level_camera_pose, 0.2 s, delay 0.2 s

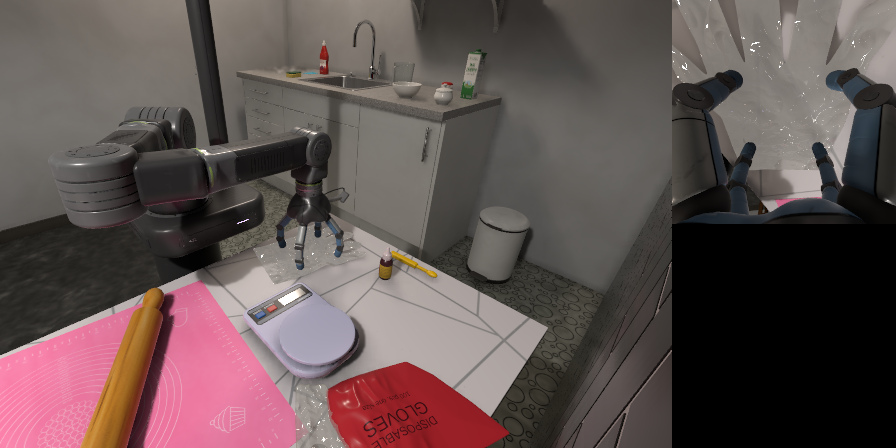R -53 467 683, 0 100 0, -24 0 -97, 122, tips 0 -69 147, 69 1 146, 0 69 146, -69 0 147. Camera 482, 1 51 86, 100 -2 0
R487617421500600500476500403122t500500500i500500500m500500500r500500500

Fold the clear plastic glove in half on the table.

R488617423500600500455500411122i500499501m500499500r502499500
